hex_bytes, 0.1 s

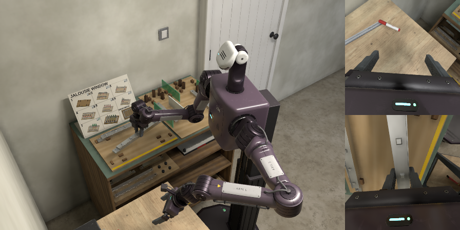R -229 1309 1444, -8 100 2, 76 7 -65, 30. L -76 1160 800, -62 77 17, 26 0 97, 110. Base. Camera 1425, -1 63 78, 100 2 0

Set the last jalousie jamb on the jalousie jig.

7DF87781B7CD8278EEFFC800800800800800800000800800800
